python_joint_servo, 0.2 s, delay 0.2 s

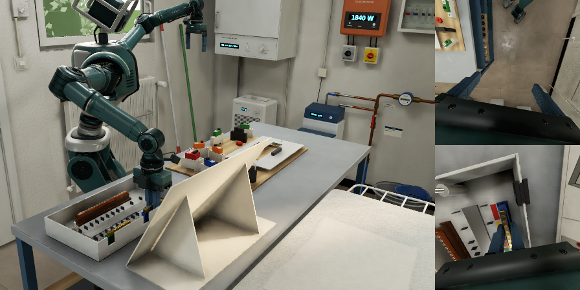R joints 62 109 -91 88 -79 62 -72, 213 -656 37, 0 0 -100, 74 -67 0, 14. L joints 139 52 -114 82 -63 109 -116, 447 343 392, 0 0 -100, -57 82 0, 110. Torso joints 427. Base. Camera 210 -1740 624, 16 93 -34, 99 -16 4
right.servo_j([1.076, 1.907, -1.597, 1.537, -1.376, 1.084, -1.258])
right.gripper.move(0.014)
left.servo_j([2.422, 0.904, -1.993, 1.432, -1.102, 1.907, -2.033])
left.gripper.move(0.110)
torso.move(0.427)
base.move(0.000, 0.000, 0.000)

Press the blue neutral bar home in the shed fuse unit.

right.servo_j([1.076, 1.925, -1.561, 1.549, -1.378, 1.121, -1.257])
right.gripper.move(0.004)
